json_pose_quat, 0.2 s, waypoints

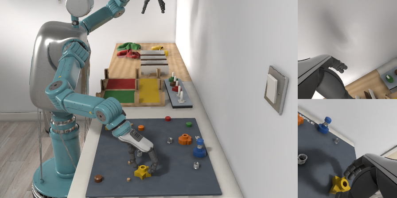R 285 -820 43, 3 -2 -100, 79 -61 4, 42, tips 15 18 124, 21 75 126, 4 75 125. L 561 81 413, 0 0 -100, -100 0 0, 96, tips 15 12 123, 21 -106 124, 4 -106 125. Base. Camera 103 -1614 652, 23 88 -41, 97 -25 0
{"right": {"position": [0.285, -0.820, 0.043], "rotation": [0.015, 0.899, 0.439, 0.009], "gripper": 0.042, "thumb": [0.015, 0.018, 0.124], "index": [0.021, 0.075, 0.126], "middle": [0.004, 0.075, 0.125]}, "left": {"position": [0.561, 0.081, 0.413], "rotation": [0.000, 0.707, -0.707, 0.000], "gripper": 0.096, "thumb": [0.015, 0.012, 0.123], "index": [0.021, -0.106, 0.124], "middle": [0.004, -0.106, 0.125]}, "base": [0.000, 0.000, 0.000]}

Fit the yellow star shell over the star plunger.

{"right": {"position": [0.285, -0.820, 0.042], "index": [0.021, 0.076, 0.126]}, "left": {"position": [0.562, 0.081, 0.413]}}
